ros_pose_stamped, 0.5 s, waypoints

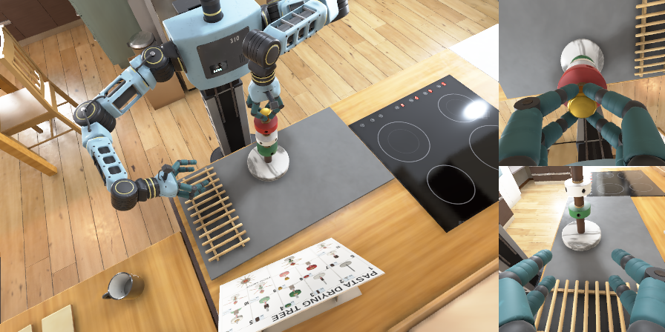R 458 -280 220, -9 86 -50, 100 8 -4, 68, tips 19 -42 131, 19 42 131, -19 42 131, -19 -42 131. L 427 -8 335, 0 0 -100, -16 -99 0, 3, tips 20 9 128, 19 -11 129, -19 -12 129, -19 13 130. Base. Camera 886 -229 939, -46 14 -88, 44 89 -9
right_pose: {position: {x: 0.4583, y: -0.2800, z: 0.2197}, orientation: {x: -0.594, y: -0.629, z: -0.327, w: 0.380}}
right_gripper: {position: 0.0685}
right_thumb: {thumb_x: 0.0186, thumb_y: -0.0422, thumb_z: 0.1311}
right_index: {index_x: 0.0186, index_y: 0.0424, index_z: 0.1313}
right_middle: {middle_x: -0.0186, middle_y: 0.0423, middle_z: 0.1310}
right_ring: {ring_x: -0.0186, ring_y: -0.0422, ring_z: 0.1313}
left_pose: {position: {x: 0.4266, y: -0.0078, z: 0.3348}, orientation: {x: -0.997, y: 0.082, z: -0.001, w: 0.002}}
left_gripper: {position: 0.0033}
left_thumb: {thumb_x: 0.0201, thumb_y: 0.0085, thumb_z: 0.1279}
left_index: {index_x: 0.0186, index_y: -0.0110, index_z: 0.1294}
left_middle: {middle_x: -0.0186, middle_y: -0.0120, middle_z: 0.1290}
left_ring: {ring_x: -0.0186, ring_y: 0.0130, ring_z: 0.1297}
base: {forward: 0.0000, left: 0.0000, turn_left: 0.000}

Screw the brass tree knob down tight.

right_pose: {position: {x: 0.4580, y: -0.2801, z: 0.2198}, orientation: {x: -0.594, y: -0.629, z: -0.327, w: 0.380}}
right_gripper: {position: 0.0687}
right_thumb: {thumb_x: 0.0186, thumb_y: -0.0423, thumb_z: 0.1314}
right_index: {index_x: 0.0186, index_y: 0.0422, index_z: 0.1313}
right_middle: {middle_x: -0.0186, middle_y: 0.0419, middle_z: 0.1315}
right_ring: {ring_x: -0.0186, ring_y: -0.0420, ring_z: 0.1313}
left_pose: {position: {x: 0.4260, y: -0.0087, z: 0.3342}, orientation: {x: -0.781, y: 0.625, z: 0.002, w: -0.002}}
left_gripper: {position: 0.0000}
left_thumb: {thumb_x: 0.0185, thumb_y: -0.0009, thumb_z: 0.1235}
left_index: {index_x: 0.0186, index_y: 0.0095, index_z: 0.1184}
left_middle: {middle_x: -0.0186, middle_y: 0.0084, middle_z: 0.1185}
left_ring: {ring_x: -0.0186, ring_y: -0.0086, ring_z: 0.1187}
base: {forward: -0.0001, left: 0.0001, turn_left: 0.000}
